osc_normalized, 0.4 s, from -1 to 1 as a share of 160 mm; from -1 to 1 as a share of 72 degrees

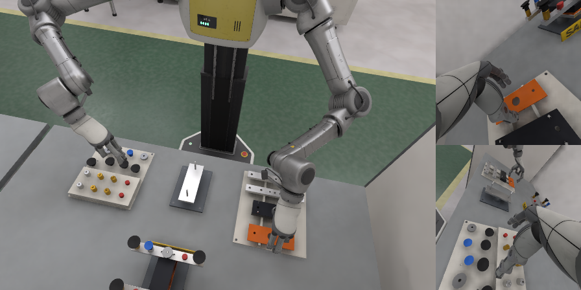R 541 -288 133, 0 0 -100, 37 93 0, 104, tips 9 -10 133, 26 112 135, 6 113 135, -11 43 72. L 671 299 58, 2 0 -100, -100 0 -2, 68, tips 12 -9 134, 25 -93 136, 7 -93 135, -11 -43 72. Base. Camera 968 138 860, -59 -8 -80, -20 98 5

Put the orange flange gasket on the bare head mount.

[0.000, 0.000, 0.000, 0.000, 0.000, 0.000, -1.00, 0.000, 0.000, 0.000, 0.000, 0.000, 0.000, 0.000, 0.000, 0.000, 0.000, 0.000, 0.000, -0.002, -0.001, -0.020, 0.000, 0.000, 0.000, -0.32, 0.000, 0.000, 0.000, 0.000, 0.000, 0.000, 0.000, 0.000, 0.000, 0.000, 0.000, 0.000, 0.000, 0.000, 0.000]
